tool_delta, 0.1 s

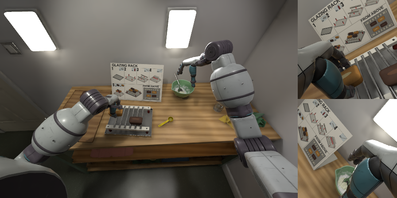R 239 445 600, 0 100 0, -43 0 90, 119, tips 21 -14 152, 30 130 154, 6 130 155. L -205 571 427, -1 100 0, 2 0 -100, 40, tips 21 -29 153, 34 -90 154, 9 -90 155. Base. Camera 726, 0 73 68, 100 0 0

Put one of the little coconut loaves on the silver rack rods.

R500500500t500500500i500500500m500500500 L521514540499501509485t501493498i500504499m500503499 B500500500
